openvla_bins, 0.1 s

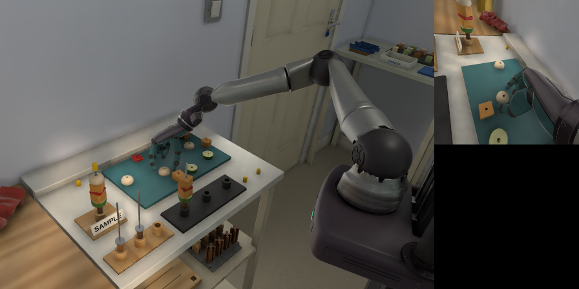R -159 66 1103, -7 96 26, -99 -5 -9, 23, tips 15 20 125, 15 73 126, 6 43 74, -10 40 66, -22 39 59. Camera 710, 9 -83 -55

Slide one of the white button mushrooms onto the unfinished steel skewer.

128 129 129 129 128 128 45 128 129 128 128 126 128 128 128 128 128 128 128 128 128 128
